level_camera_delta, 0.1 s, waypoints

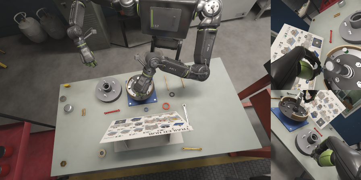R -356 748 527, -1 100 -1, 41 -1 -91, 0, tips 15 50 121, 23 47 124, 5 47 123, -10 42 57, -22 41 52. L -48 760 317, 7 99 -9, 70 2 72, 6, tips 15 -34 124, 24 -55 125, 5 -55 125, -10 -43 56, -22 -42 51. Base. Camera 1761, -10 91 40, 99 11 0

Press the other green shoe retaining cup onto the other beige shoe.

R500500500500500500500t506532478i495483491m499484490r501500500l500500500 L512501518501484499494t500491497i499505498m501504499r500500501l500500501 B500501500
